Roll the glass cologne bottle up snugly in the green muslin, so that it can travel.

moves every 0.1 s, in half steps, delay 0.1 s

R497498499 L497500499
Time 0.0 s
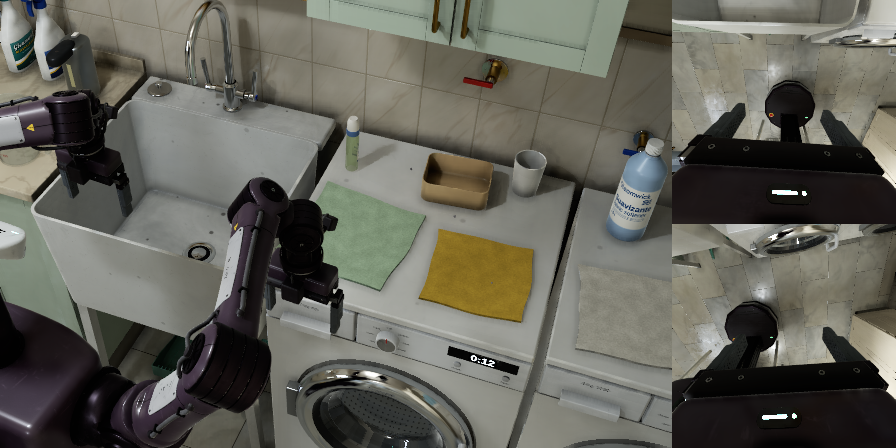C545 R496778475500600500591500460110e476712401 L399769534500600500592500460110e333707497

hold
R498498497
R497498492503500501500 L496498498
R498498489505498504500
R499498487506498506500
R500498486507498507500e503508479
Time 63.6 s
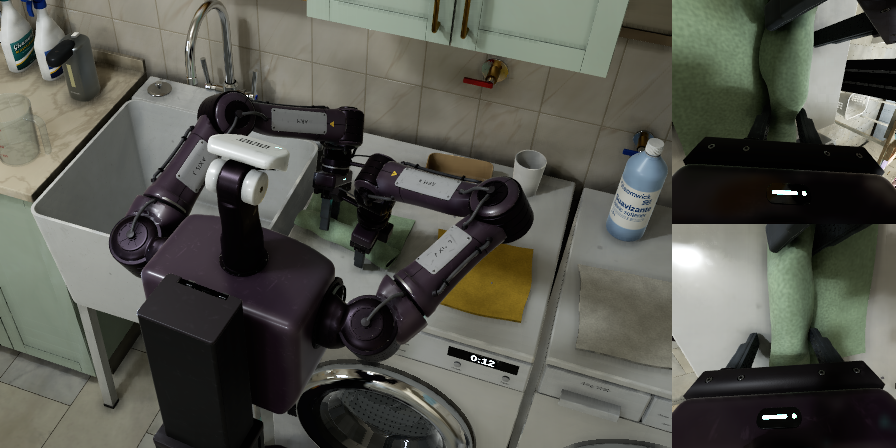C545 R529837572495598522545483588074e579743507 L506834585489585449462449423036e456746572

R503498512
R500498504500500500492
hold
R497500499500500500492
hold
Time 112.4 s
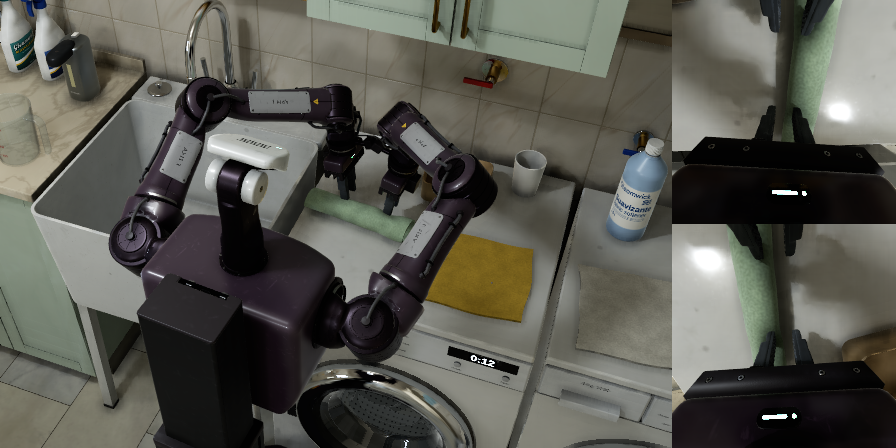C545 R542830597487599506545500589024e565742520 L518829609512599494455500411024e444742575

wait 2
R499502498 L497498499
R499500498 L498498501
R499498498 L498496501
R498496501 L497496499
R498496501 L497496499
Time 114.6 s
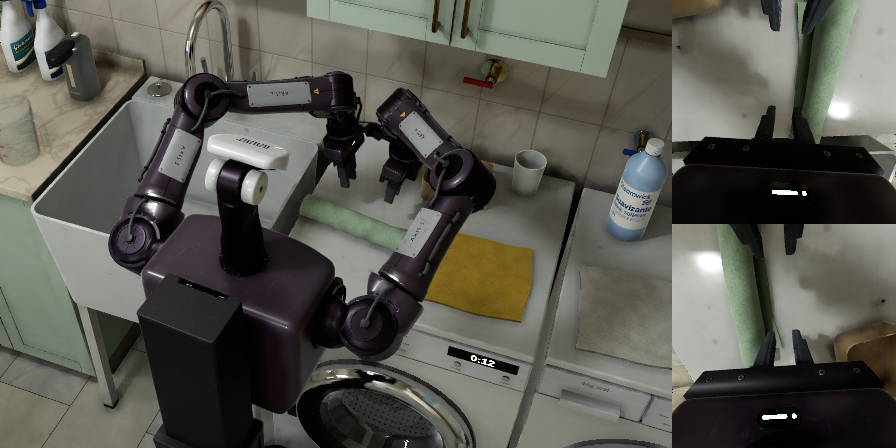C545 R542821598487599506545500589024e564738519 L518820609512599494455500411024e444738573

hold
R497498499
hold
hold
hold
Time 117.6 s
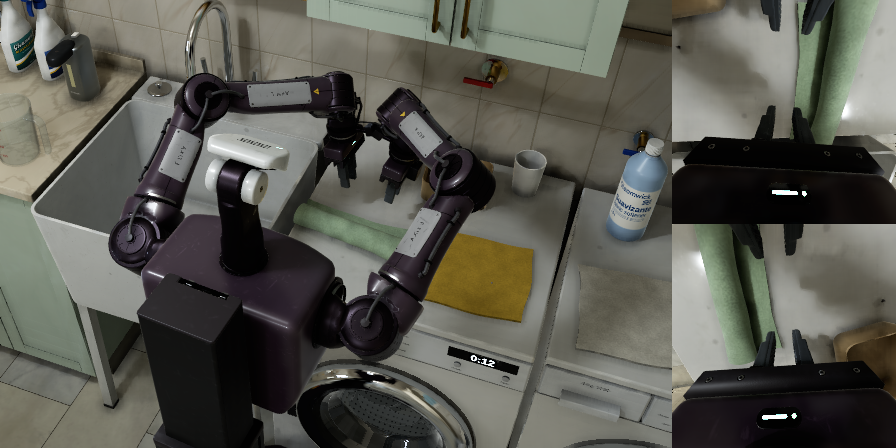C545 R542821598487599506545500589024e564738519 L518821610512599494455500411024e444738573

R486500478 L488498481
R480498465e516490480 L481500467
R476500454 L474502455
R469504444 L468504445
R467508440 L469508439e457492503
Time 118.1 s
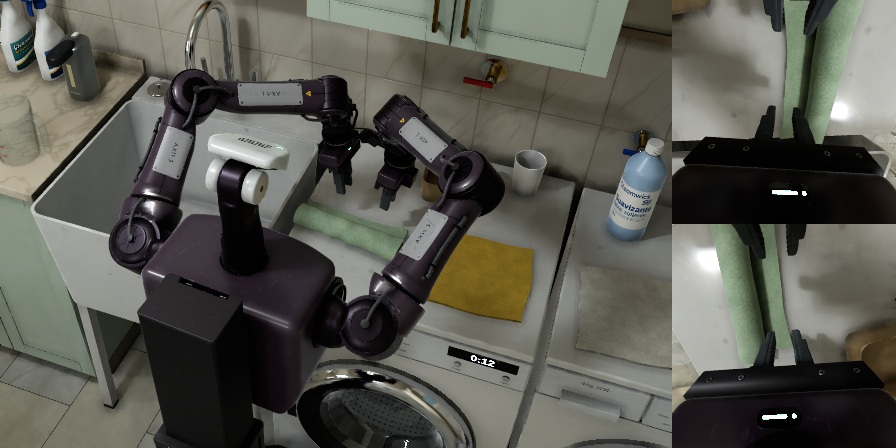C545 R538821589488599506546500589024e570736513 L514821602512599495455501411024e435736575

R470510441 L471512438e462494503
R472512444 L470514441e467500504
R474516450 L472516449e473504505
R477518460 L478518457e480508506
R485520472 L484520470e490508506
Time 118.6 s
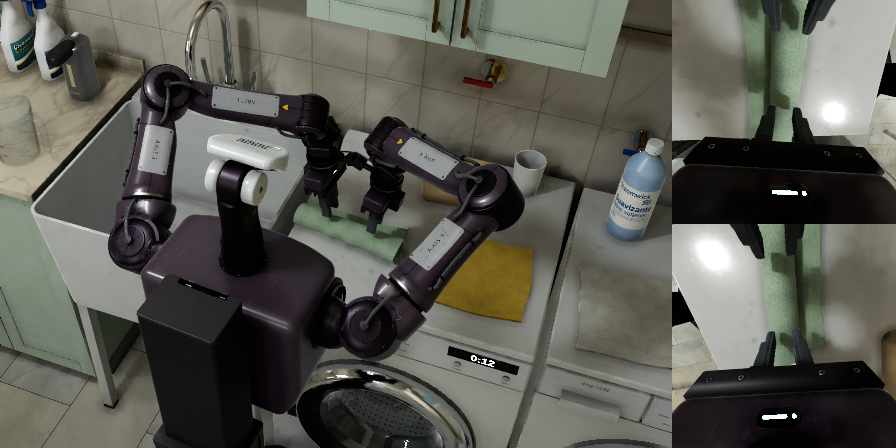C545 R531824575487599507545500589024e575737507 L507824587512599495455501411024e426735575

R488520481 L488520481
R492518491 L492518491
R495514496 L495514496
R497510499 L497510499
R498506501 L500506500
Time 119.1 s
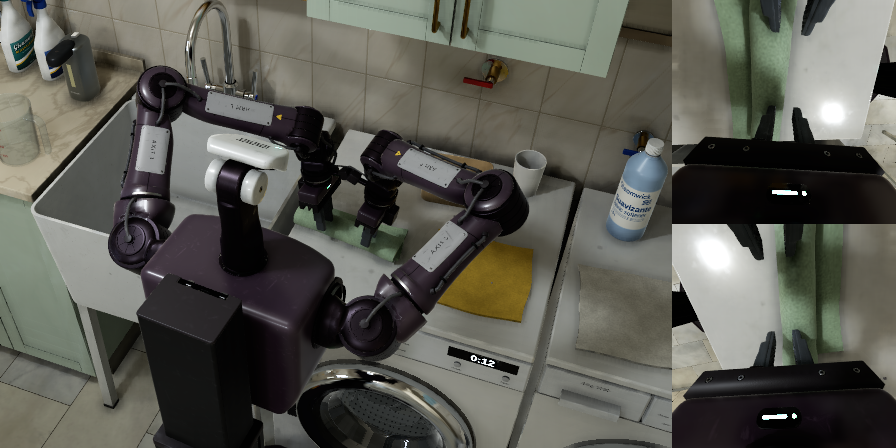C545 R529830571487599506545500589024e577739507 L505829583512599494455500411024e425738577

R500502504 L502502506
R505500511 L503498512
R508500516 L506498517
R510500520 L509498522
R510502524 L513498528
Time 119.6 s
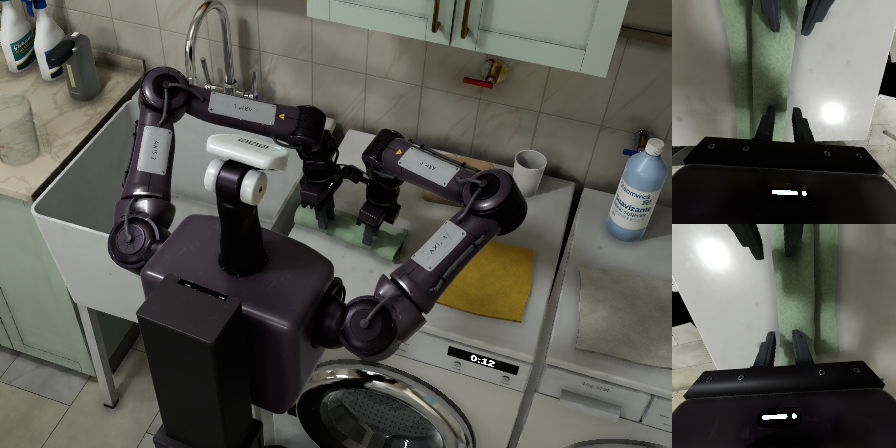C545 R530830574487599506545500589024e576740508 L506830586512599494455500411024e427738577

R512500526 L511500529
R512500526 L511502529
R512500526 L512502526
R512502526e485498514 L512502523
R510502524 L511500521
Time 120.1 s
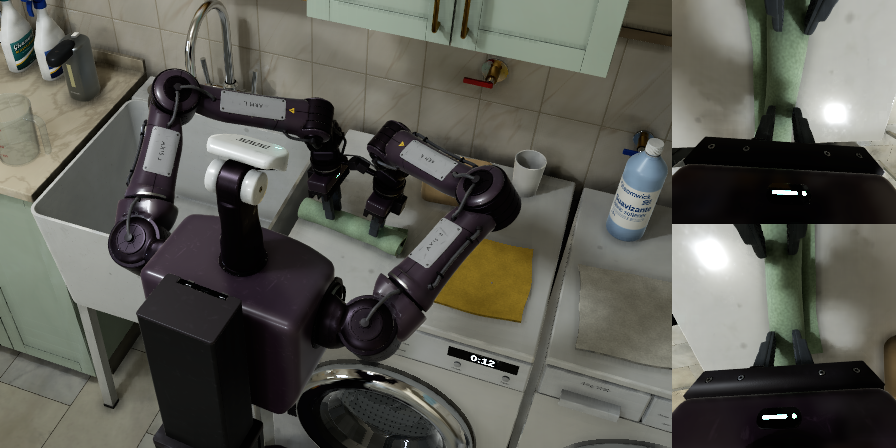C545 R534830581487599506545500589024e574740511 L510830593512599494455500411024e431739577

R509500525 L509500522
R509500525 L510498524
R509498522 L510498524
R507498519 L508500521
R507500515 L504500514
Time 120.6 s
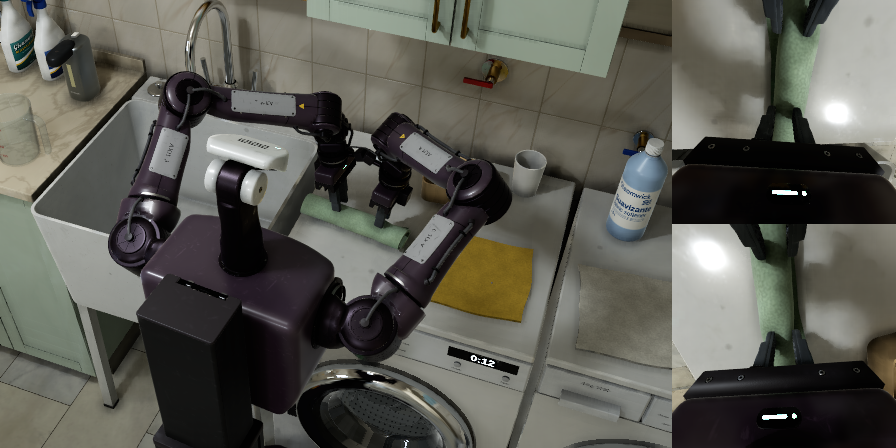C545 R537829588487599506545500589024e570740515 L514829600512599494455500411024e437740577

R505500511 L502500511
Le508500497
R498502501
hold
hold
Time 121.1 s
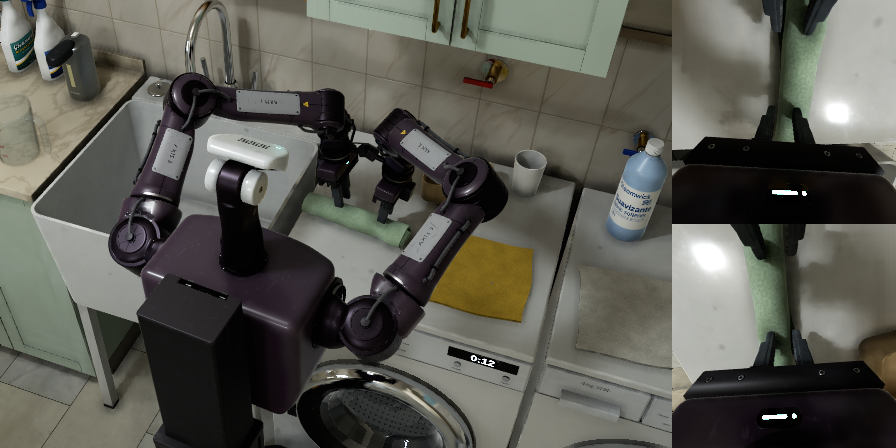C545 R538829590487599506545500589024e569740516 L515829602512599494455500411024e438740576

R497496499
R497490499
R496484498
R496482493
R490486485
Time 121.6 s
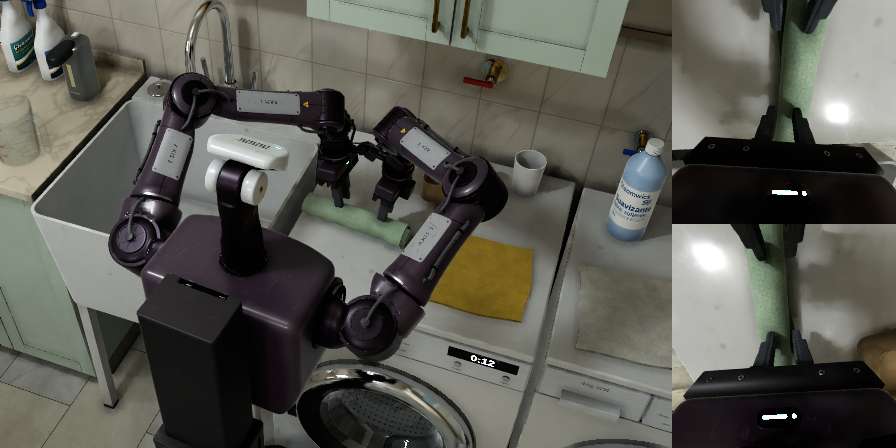C545 R538827590487599506545500589024e569739515 L515829602512599494455500411024e438740576

R486490478
R486496474
R486500474
R487506480
R491510486
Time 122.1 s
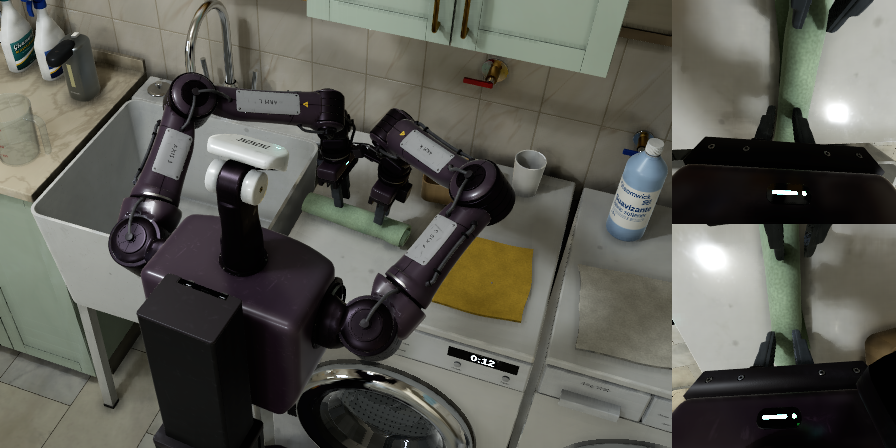C545 R536826585487599506545500589024e572738512 L515829602512599494455500411024e438740576

R494514490
R496514493
R496512498
R497510499
L497494499
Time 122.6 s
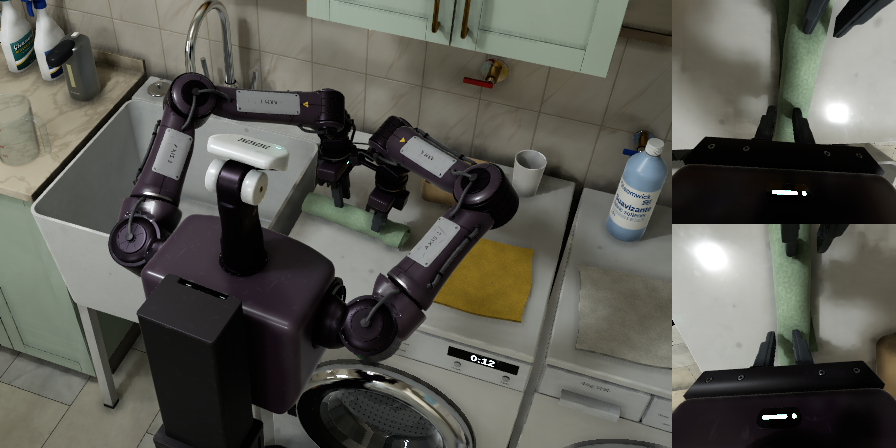C545 R535829583487599506545500589024e573740512 L515829602512599494455500411024e438740576

L497488499
L495484496
L495484492
L490486485
L487490480
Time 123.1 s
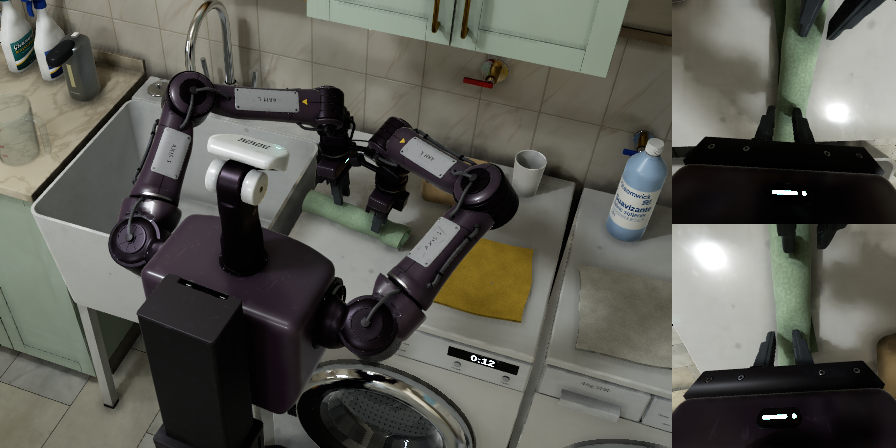C545 R535829583488599507546500589024e573740512 L514826601512599494455500411024e436738576

L484496475
L484502475
L487508480
L490510485e496500500
L495512492
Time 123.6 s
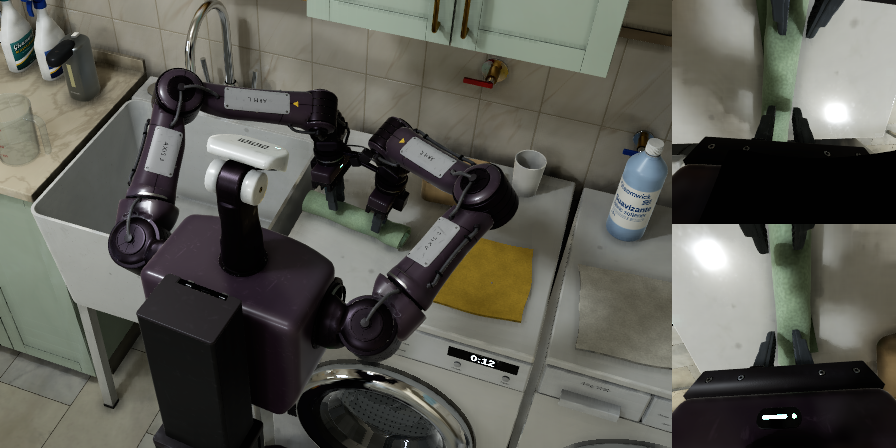C545 R535829582488599507546500589024e573740512 L511826595512599494455500411024e432738576

L497514495
L496512498
L497510499
hold
hold
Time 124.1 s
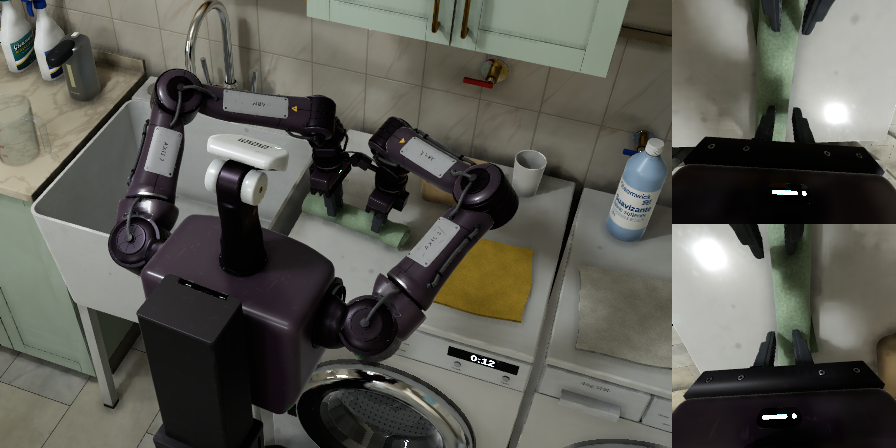C545 R535829583487599507545500589024e573740512 L511829595512599494455500411024e432739577

hold
R499502503 L499500503
R502502506 L502500506
R503504512 L503502512
R506504517e487498513 L505502516
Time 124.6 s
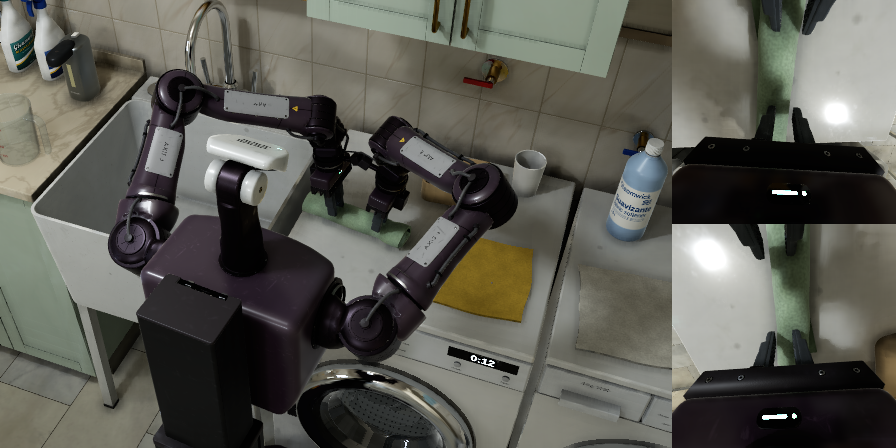C545 R535829583487599507546500589024e573740512 L511829595512599495455501411024e432739577

R509504522 L508502521
R512504526 L509502522
R512508526 L512502523
R512506526 L510504524
R512504526 L509502522
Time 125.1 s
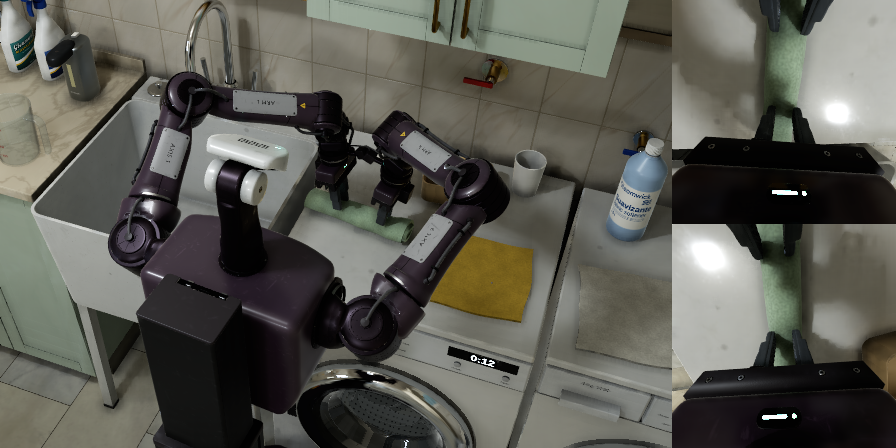C545 R538830590487599506546500589024e569741517 L514830602512599494455500411024e438741576

R512502526 L509498522
R512502526 L510496524
R513502525 L509498525
R512504523 L507502519
R508504521 L505506516
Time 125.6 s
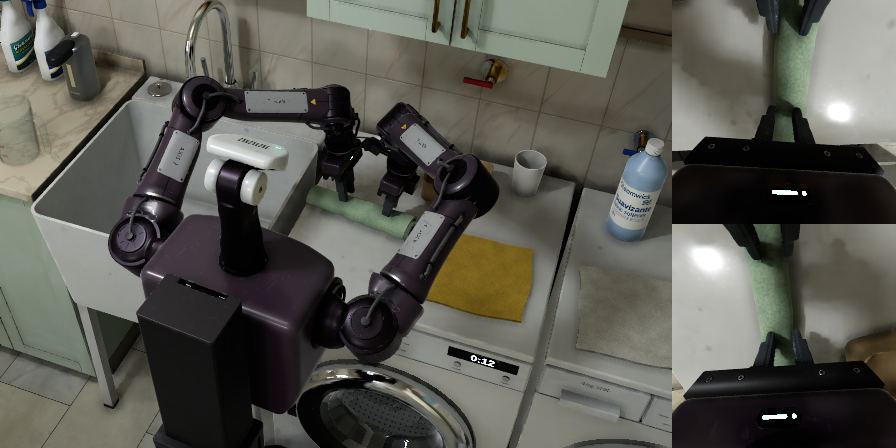C545 R542829597487599506545500589024e565742521 L518829608512599494455500411024e444742576

R505506516 L503506512
R504508510 L501504509
hold
hold
hold
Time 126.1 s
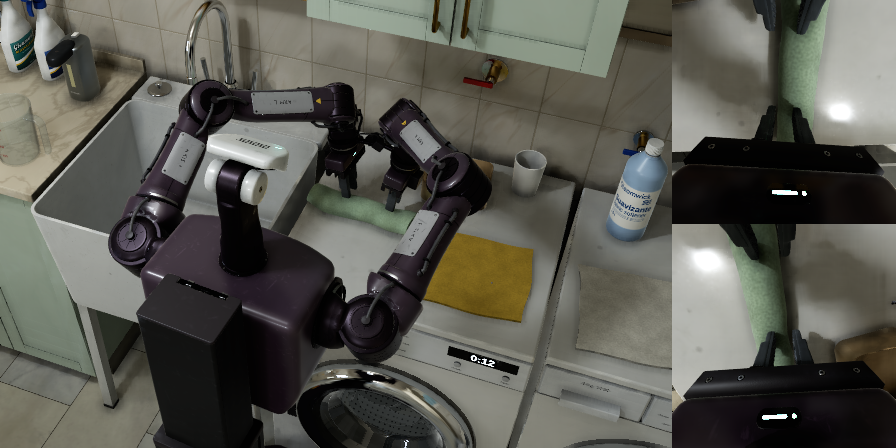C545 R543830600487599506546500589024e563743522 L519830611512599494455500411024e446743575

R498506501 L497502499
R498504501 L497500499
R497502499 L496498498
R497500499
R497498499 L496496498
R497498499
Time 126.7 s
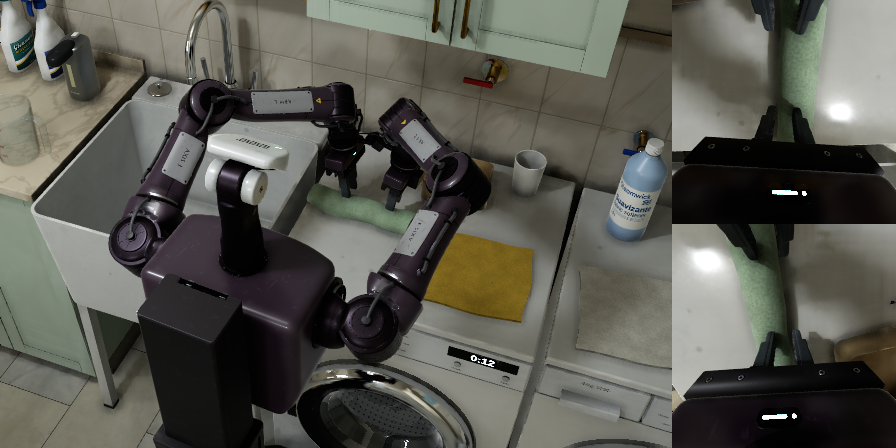C545 R544829601487599506546500589024e563743522 L519829611512599494455500411024e446743575

R497496499 L497494499
R497494499 L497494499
R496492498 L497492499
R496490498 L497490499
R497486499 L499486498
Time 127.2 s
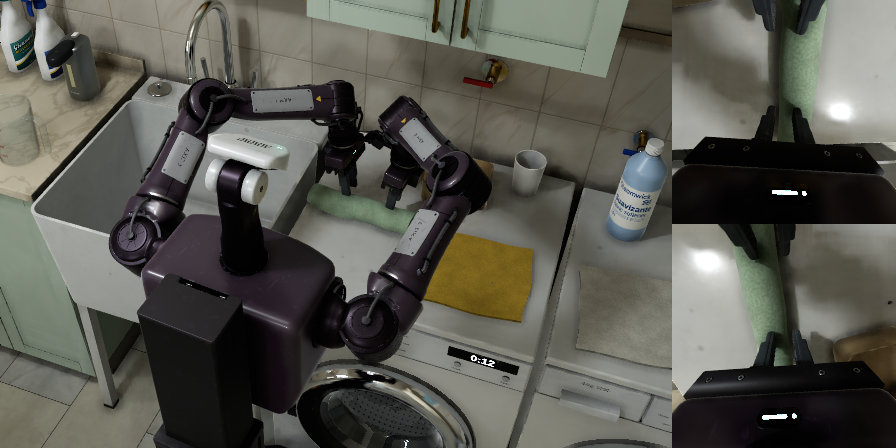C545 R543828601487599506545500589024e563742522 L519827611512599494455500411024e446742575

R497484499 L498484497
R497482499 L496482498
R496482498 L496484498
R496486498 L496486498
R499492498 L496490498
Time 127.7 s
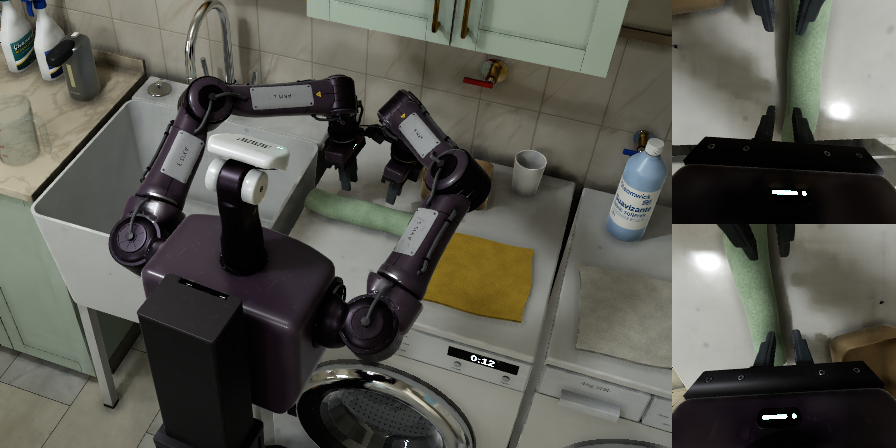C545 R543824601487599506545500589024e562740522 L519824611512599494455500411024e446740574

R499496498 L496494498
hold
R497498499
hold
hold
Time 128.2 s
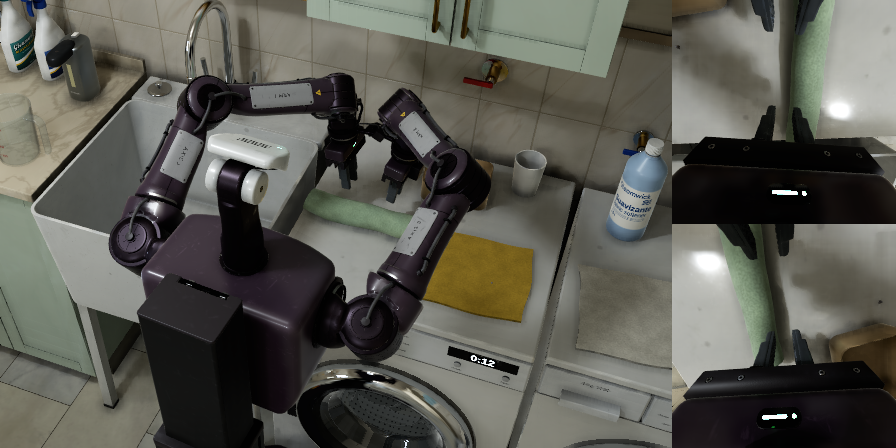C545 R543823601487599506545500589024e562740521 L519822611512599494455500411024e445740574

hold
hold
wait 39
R497492495500500500540 L497492495500500500540
R495484492500500500540 L493482493500500500540e500488493
R494474483500500500540 L487474487499500498540e490480492
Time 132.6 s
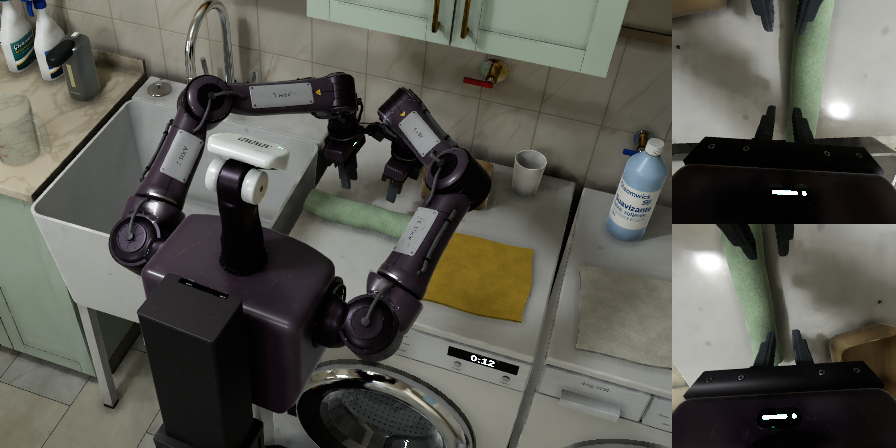C545 R543821600487599506545500589024e562739521 L518821610512599494455500411027e445738573

R491468470499500498540 L480470480502500499540
R489464453499500498540e520472464 L470464467500500500540
R487462438500500500540e530470450 L460460455500500500540
R483460424500500500540 L448460443500500500539
R478460412500500500540 L441460436
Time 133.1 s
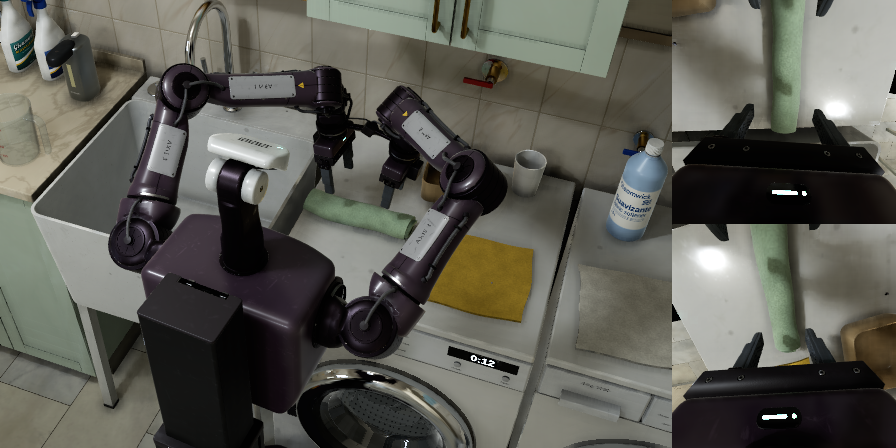C545 R541813588488599506546500589068e567733512 L511812602512599495455501411092e436732572

R476460406500500500535 L437462431
R475464404 L440464427
R477468411e527488438 L442470430e437486486
R480472420e517482440 L446478437e443490484
R480480435e506480449 L456484449e456496487
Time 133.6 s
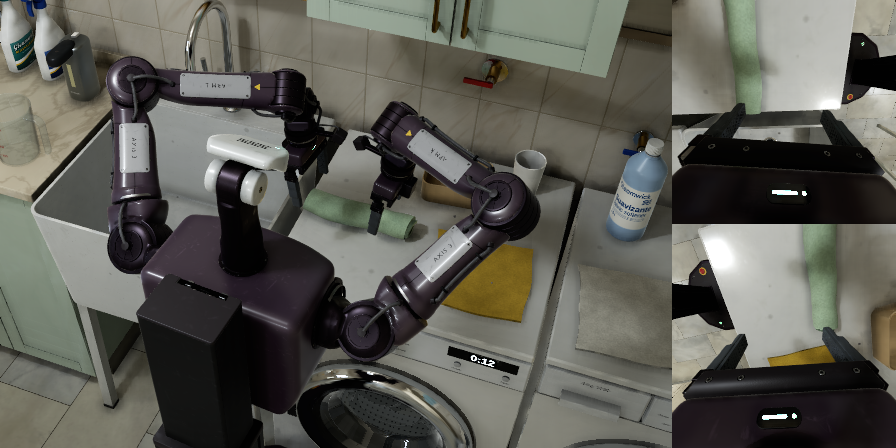C545 R535802562488599507546499589110e578728490 L494803582513599495455501411110e411726568

R484488451e505488464 L468488461e471498492
R490494469 L480494475
R492496484 L487496487
hold
R496500498 L496500498
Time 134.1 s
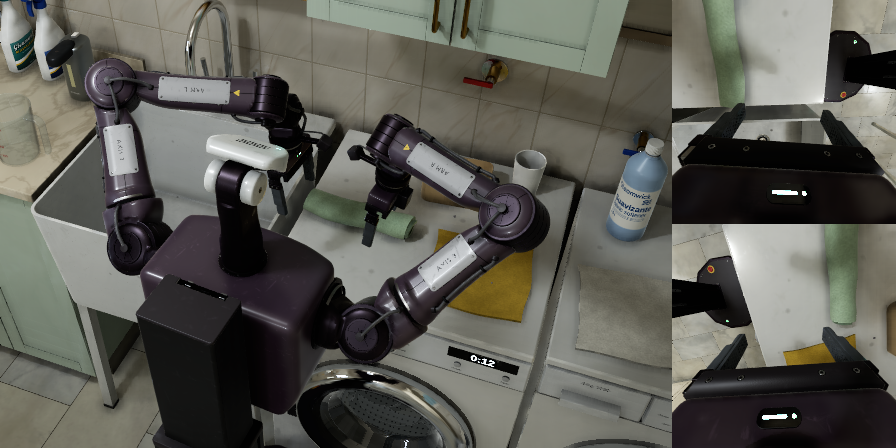C545 R533801554488599507545500589110e579726485 L489801576512599495455501411110e406726567

hold
hold
hold
hold
hold
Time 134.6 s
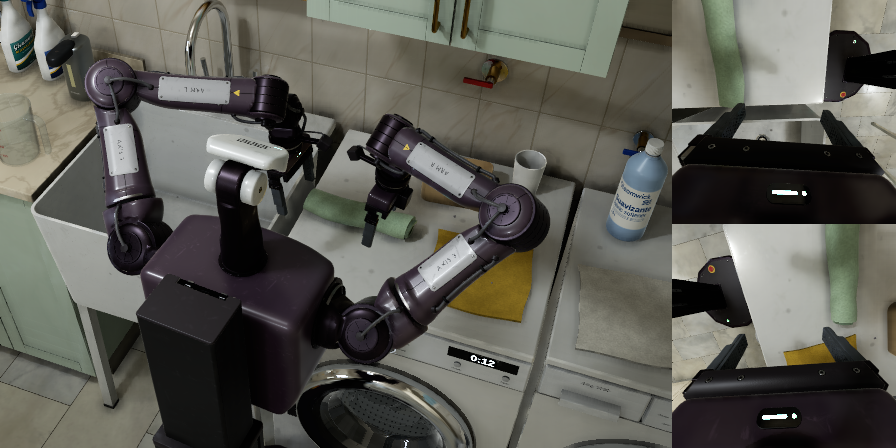C545 R533801554488599506545500589110e579726485 L489801576512599494455500411110e406726567

hold
hold
hold
hold
hold
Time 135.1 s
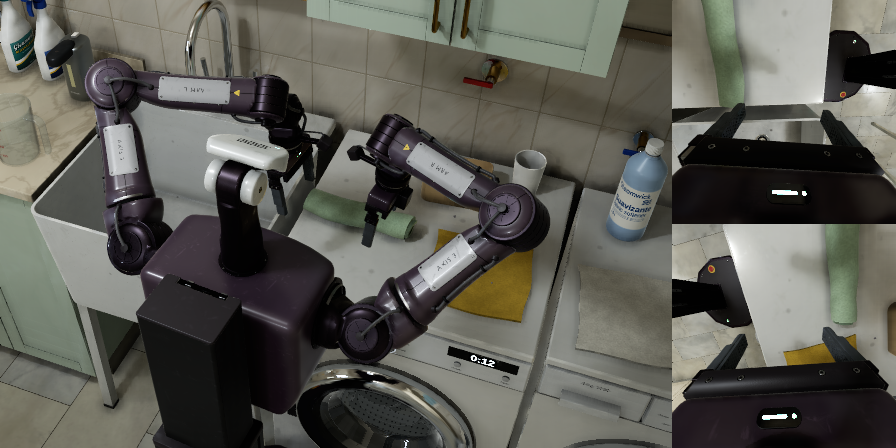C545 R533801554488599506545500589110e579726485 L489801576512599494455500411110e406726567

done
